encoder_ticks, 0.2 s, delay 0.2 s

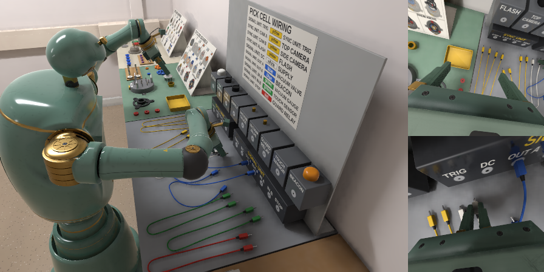R joints 97 16 -96 93 82 -94 113, 600 -30 32, 50 -2 -87, -3 -100 0, 12. L joints 97 84 -50 126 128 -117 80, 454 382 255, 50 0 -87, 0 -100 0, 110. Torso joints 227. Camera 281 -844 742, 23 78 -58, 96 -29 0
3156,2230,958,3108,2985,976,3330,12,3148,3000,1477,3486,3509,719,2961,110,227

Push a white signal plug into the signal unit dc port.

3170,2294,988,3102,3003,1004,3220,0,3147,3001,1477,3485,3508,720,2960,110,227
